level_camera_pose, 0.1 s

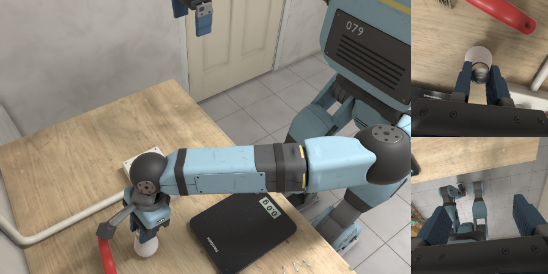R -36 394 733, 0 100 0, -55 0 84, 94. L -138 652 319, -20 97 -16, -64 0 77, 25. Camera 750, 0 74 67, 100 1 0
R491598433500600500445500584094 L466663330480597484436500577025

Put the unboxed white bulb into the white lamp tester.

L465658330479598492436493576000
